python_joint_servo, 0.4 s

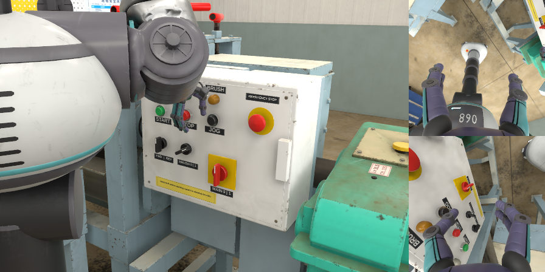R joints 149 -13 -18 129 -140 8 11, 306 -269 1077, 26 -28 -92, -51 78 -38, 50, tips 0 -31 96, 8 30 97, -8 30 97. L joints 129 7 82 88 129 89 -12, 275 -23 1220, 0 0 -100, 0 -100 0, 83, tips 0 50 96, 8 -49 97, -8 -49 97. Torso joints 447. Camera -440 -129 1280, 93 -21 -30, -21 -98 2
right.servo_j([2.602, -0.224, -0.306, 2.258, -2.438, 0.135, 0.187])
right.gripper.move(0.050)
right.move_thumb(0.000, -0.031, 0.096)
right.move_index(0.008, 0.030, 0.097)
right.move_middle(-0.008, 0.030, 0.097)
left.servo_j([2.255, 0.125, 1.428, 1.540, 2.249, 1.558, -0.209])
left.gripper.move(0.083)
left.move_thumb(0.000, 0.050, 0.096)
left.move_index(0.008, -0.049, 0.097)
left.move_middle(-0.008, -0.049, 0.097)
torso.move(0.447)

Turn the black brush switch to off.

right.servo_j([2.466, -0.158, -0.178, 2.285, -2.467, -0.212, 0.125])
